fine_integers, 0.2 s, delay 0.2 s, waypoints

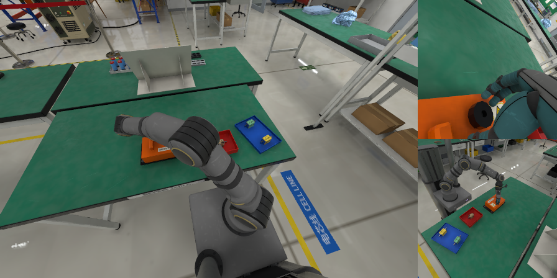R 461 264 75, 0 -1 -100, 63 -78 0, 47, tips 7 10 104, 19 70 105, 3 70 105. Base. Head -14 54. Camera 10 142 622, 57 -14 -81, -24 -97 0
46054,26433,7474,29579,10407,-35,4704,724,1034,10399,1931,6977,10532,306,7019,10495,0,0,0,-2453,9487

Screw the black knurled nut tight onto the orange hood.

46054,26433,8274,29616,10371,-32,5018,1161,822,10443,1820,7142,10522,307,7116,10500,28,68,7,-2438,9483
